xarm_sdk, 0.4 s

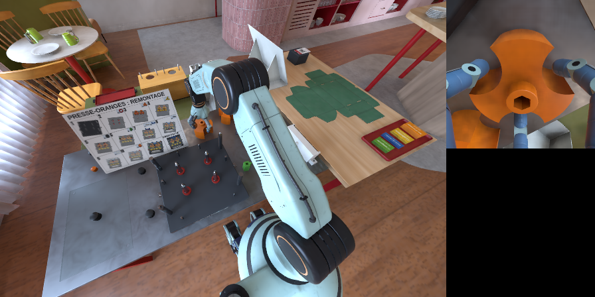R 595 76 854, 0 0 -100, 94 33 0, 80, tips 0 -48 147, 42 24 146, -42 24 147. Base. Camera 38 183 1489, 49 -21 -85, -38 -92 0
arm.set_servo_cartesian([594.9, 76.2, 854.0, -179.9, 0.0, 109.5])
arm.set_gripper_position(480)
arm.move_thumb(0.0, -48.0, 146.6)
arm.move_index(41.7, 24.0, 146.4)
arm.move_middle(-41.8, 23.9, 146.6)
base.move(0.0, 0.0, 0.0)

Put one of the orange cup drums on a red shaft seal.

arm.set_servo_cartesian([594.7, 76.4, 852.9, -179.9, 0.0, 109.5])
arm.set_gripper_position(430)
arm.move_thumb(0.0, -43.0, 146.5)
arm.move_index(37.7, 22.0, 146.4)
arm.move_middle(-37.8, 21.9, 146.6)
base.move(0.0, -0.1, 0.0)
